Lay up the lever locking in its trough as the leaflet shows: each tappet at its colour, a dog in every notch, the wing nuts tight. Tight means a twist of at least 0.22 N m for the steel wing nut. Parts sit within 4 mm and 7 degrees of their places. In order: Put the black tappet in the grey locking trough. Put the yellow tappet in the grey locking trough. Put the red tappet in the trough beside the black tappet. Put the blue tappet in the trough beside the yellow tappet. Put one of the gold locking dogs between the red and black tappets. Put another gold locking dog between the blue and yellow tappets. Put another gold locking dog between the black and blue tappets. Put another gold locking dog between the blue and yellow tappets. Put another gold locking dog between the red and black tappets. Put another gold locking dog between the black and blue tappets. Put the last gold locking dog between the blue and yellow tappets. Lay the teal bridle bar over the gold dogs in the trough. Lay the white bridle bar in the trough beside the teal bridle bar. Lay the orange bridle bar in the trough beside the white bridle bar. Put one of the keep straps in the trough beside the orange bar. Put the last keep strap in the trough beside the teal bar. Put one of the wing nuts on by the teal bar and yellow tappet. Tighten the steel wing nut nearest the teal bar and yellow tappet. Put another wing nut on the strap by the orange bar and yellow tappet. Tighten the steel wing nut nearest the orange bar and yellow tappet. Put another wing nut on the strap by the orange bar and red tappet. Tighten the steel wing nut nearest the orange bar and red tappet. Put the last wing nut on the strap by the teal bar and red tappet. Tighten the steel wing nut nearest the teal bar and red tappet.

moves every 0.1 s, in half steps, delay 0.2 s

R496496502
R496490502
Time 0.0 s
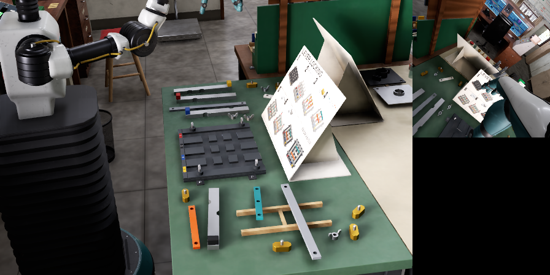C531 R505613642500600500598500522096t515488623i521606624m504606625r487607622l472604602e438628624

R496474502e498478498
R496460502e494462496
R496454500500500498500e492454496
R496472502
R500490502
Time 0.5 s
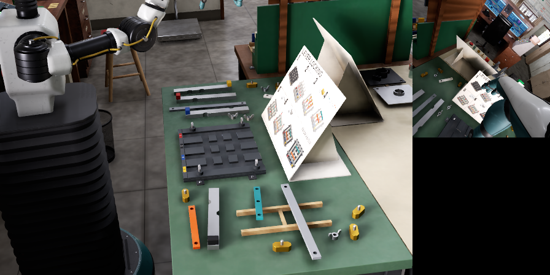C531 R505608642500600500598500522096t515488623i521606624m504606625r487607622l472604602e438624624

hold
hold
R496494502500500500500
hold
R494496502
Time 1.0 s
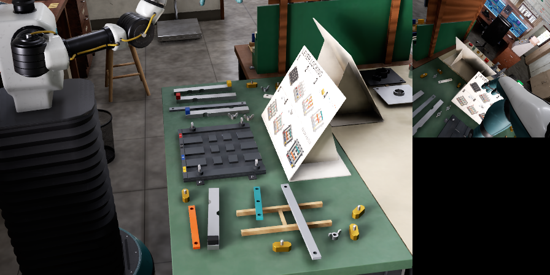C531 R505606642500600500598500522096t515488623i521606624m504606625r487607622l472604602e437621624

R498498500
R506506494
R517516483502502502500
R527530471
R538540458504502504500
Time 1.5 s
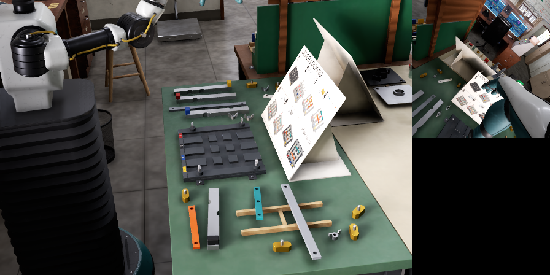C531 R506608641499600501598500522096t515488623i521606624m504606625r487607622l472604602e438622623

R544552446506502504500
R553566432506504504500
R556578418506506504500
R556588406506506504500
R555596394506508502500
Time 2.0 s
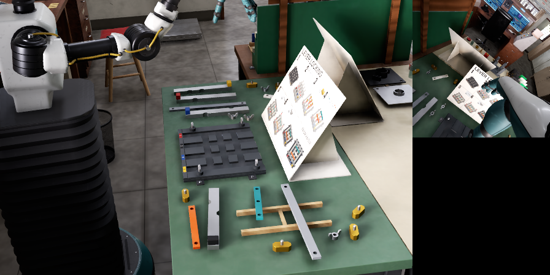C531 R517620629496600504598503520096t515488623i521606624m504606625r487607622l472604602e442628615

R551604382506508502500
R546608372506510502500
R536610361506510502500
R526612351504510502500
R515608344502510500500
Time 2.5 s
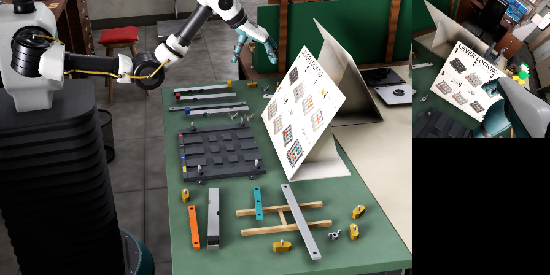C531 R530645601493599510599505513096t515488623i521606624m504606625r487607622l472604602e447643595

R503600342500510498500
R493592340500510498500
R483582339498510498500
R475570343496510498500
R466558350494510498500
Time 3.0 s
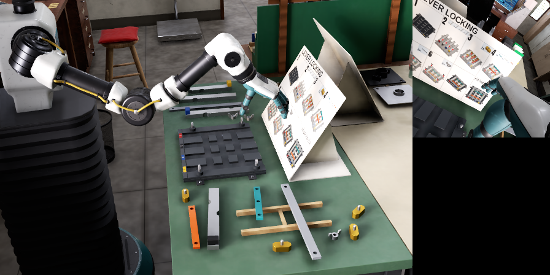C531 R532670563494599512600506506096t515488623i521606624m504606625r487607622l472604602e443659567

R462546358494508496500
R460534368494506496500
R459524378492504496500
R461512394492504498500
R462504406492504498500
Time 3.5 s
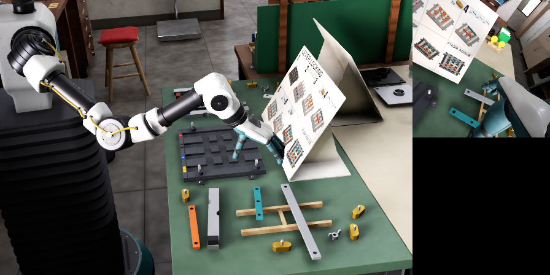C531 R525684528497600508600503499096t515488623i521606624m504606625r487607622l472604602e430665540

R465498420494504498500
R469496433494502498500
R472492447494500498500
R478492459494500498500
R483492471
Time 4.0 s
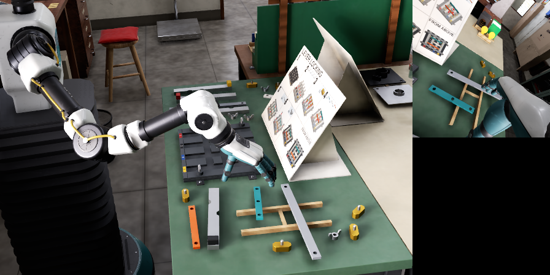C531 R516685506499600502600501496096t515488623i521606624m504606625r487607622l472604602e418661521

R489494483
hold
hold
hold
hold
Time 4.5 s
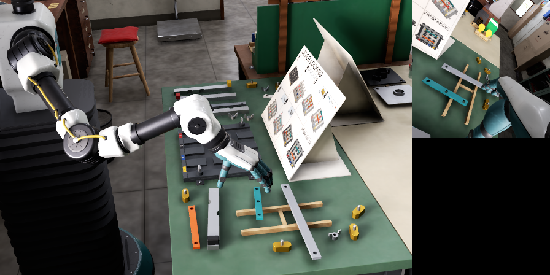C531 R514684501500600500600500496096t515488623i521606624m504606625r487607622l472604602e415660518

hold
R496492504
hold
R496492504
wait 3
R493508484t500510501i500490501m500489500r500489500l500492504
R489524466t500511501i500488501m500488500r500488500l500491505
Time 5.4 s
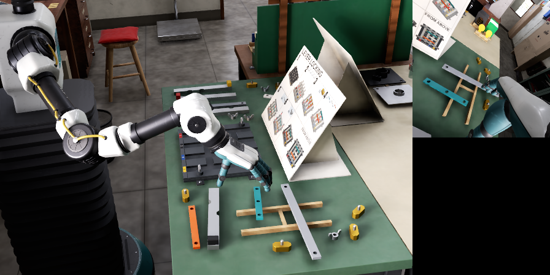C531 R514684502500600500600500496096t515488623i521606624m504606625r487607622l472604602e415660518

R484542445t500513501i500486501m500488500r500488500
R481552437t500512500i500489500m500488500r500489500l501493503
R479556431t500512500i500488500m500488500r500488500l501491503
R481552435498500498500t500512500i500490500m500488500r500488500l501490502
R488534457t500512500i500489500m500488500r500488500l500487501
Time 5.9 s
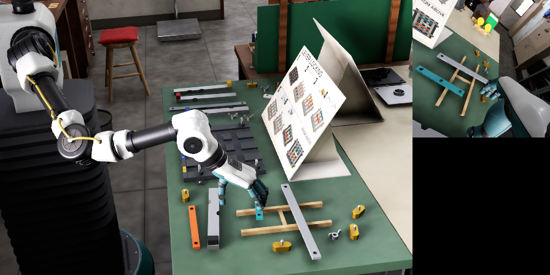C531 R512693491499600501600501496070t515504624i521588626m504590625r488590622l472594608e413659515

Rt500504500i500498500m500499500r500494500l500493500
R496496500t501518498i500491499m500496499r500495500l500494500
Rt500502500i500497500m500497500r500497500l500497500
R496496502i500498500m500499500
Rt501513497i500491498m500493499
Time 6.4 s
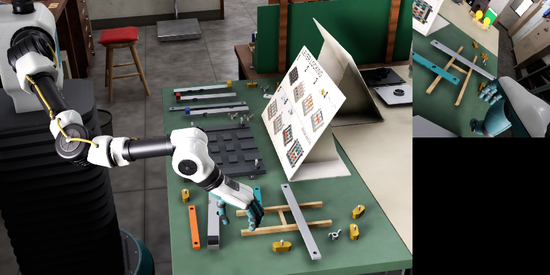C531 R510699483500600500600500497041t515521624i521576625m504579625r488577622l473579609e412658514

Rt500498500i500501500m500498500 B498503500
Ri500501500 B492513501
B484526503
B477537505
B474542505
